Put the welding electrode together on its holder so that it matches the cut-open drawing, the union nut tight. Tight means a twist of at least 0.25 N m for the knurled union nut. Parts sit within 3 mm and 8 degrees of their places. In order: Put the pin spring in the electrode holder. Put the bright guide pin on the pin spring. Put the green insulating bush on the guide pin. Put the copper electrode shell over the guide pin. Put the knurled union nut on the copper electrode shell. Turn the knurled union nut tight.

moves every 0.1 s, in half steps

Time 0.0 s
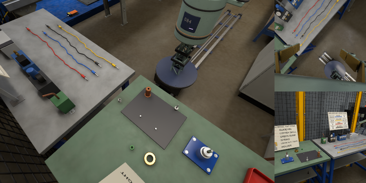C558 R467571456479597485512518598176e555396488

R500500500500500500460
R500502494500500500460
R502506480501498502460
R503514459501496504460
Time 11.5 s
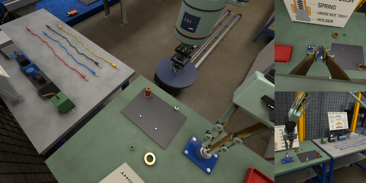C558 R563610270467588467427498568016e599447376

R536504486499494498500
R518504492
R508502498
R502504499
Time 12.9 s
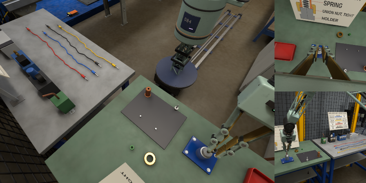C558 R566613268469588465425500566016e601449375

R502522499
R500528500
R500530500
R498528501498500501500
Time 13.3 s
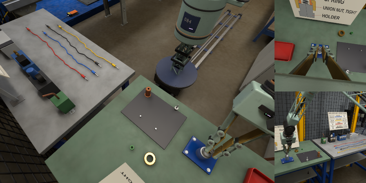C558 R567618268469588465425500566016e600452373

R500520500
R500512500
hold
hold
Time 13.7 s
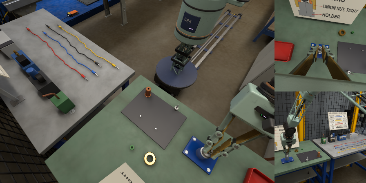C558 R567620268469588464425501566016e600454371

R500502500502500499511
hold
hold
hold
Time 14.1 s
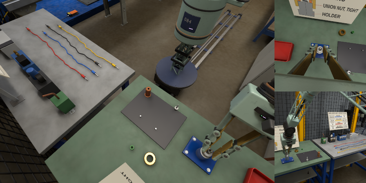C558 R566621268469588465425500566027e600454371

R500498500500500500515
R501494502
R501490504
R503482510
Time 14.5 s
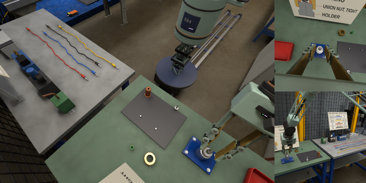C558 R567619268469588465425500566042e600453372

R501474516500502500500
R497470537500506500500
R491476557501508497500
R484490581503512497500
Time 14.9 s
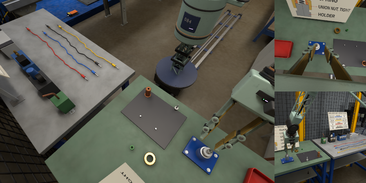C558 R566614278469588466428501569042e601446377

R479500597505514496500
R476512607506516498500
R473518610506516498500
R472524608506516498500
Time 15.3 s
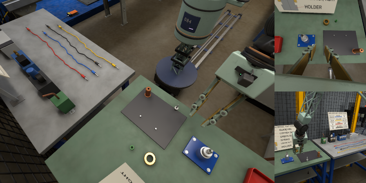C558 R561616299467590470435502576042e598439383

R471528604507516496500
R473532591508516498500
R474532576506514498500
R480528555506510498500
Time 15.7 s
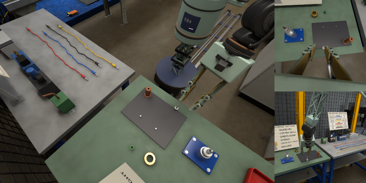C558 R555621317466591475443502582042e593437386

R485524537504508499500
R492518520
R496512508
R497504503503502501500
